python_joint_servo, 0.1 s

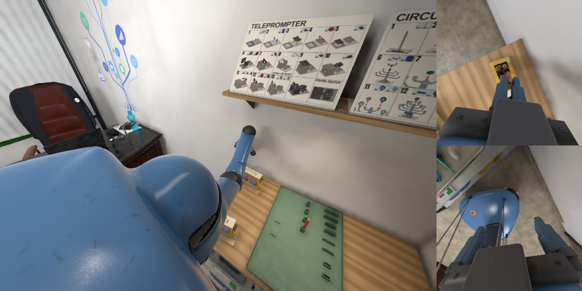R joints 0 -33 141 0 -109 0, 227 -215 848, 0 0 -100, 0 -100 0, 94. L joints 38 52 59 -13 -95 39, 581 670 1002, 6 33 -94, 98 -17 0, 11. Torso joints 667. Base. Head 60 35. Camera 74 76 1610, 41 71 -57, 87 -50 0
right.servo_j([-0.006, -0.573, 2.465, -0.001, -1.894, 0.006])
right.gripper.move(0.094)
left.servo_j([0.663, 0.903, 1.027, -0.228, -1.663, 0.682])
left.gripper.move(0.011)
torso.move(0.667)
base.move(0.000, 0.000, 0.000)
head.move(1.049, 0.611)

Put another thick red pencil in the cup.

right.servo_j([-0.006, -0.574, 2.466, -0.001, -1.894, 0.005])
left.servo_j([0.662, 0.899, 1.014, -0.226, -1.653, 0.686])
left.gripper.move(0.000)
